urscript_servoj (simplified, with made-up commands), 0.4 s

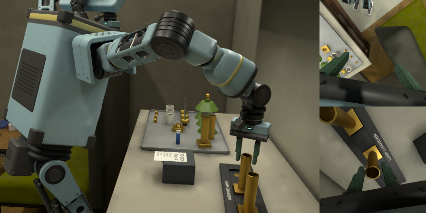R joints 24 113 -43 92 -64 56 140, 290 -666 957, 0 0 -100, -40 92 0, 40. L joints 2 139 37 119 137 -78 47, 353 249 1213, 0 0 -100, 0 100 0, 110. Torso joints 474. Base. Camera -516 -1195 1382, 62 73 -28, 77 -64 4
right: servoj([0.4165, 1.9689, -0.7570, 1.6074, -1.1122, 0.9772, 2.4413])
right: rq_move(163)
left: servoj([0.0403, 2.4269, 0.6382, 2.0758, 2.3974, -1.3642, 0.8130])
left: rq_move(0)
set_torso([0.474])
set_base([0.000, 0.000, 0.0000])

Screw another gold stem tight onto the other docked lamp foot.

right: servoj([0.4241, 1.9658, -0.7597, 1.6073, -1.1175, 0.9813, 2.3906])
right: rq_move(143)
set_base([0.000, 0.000, 0.0004])
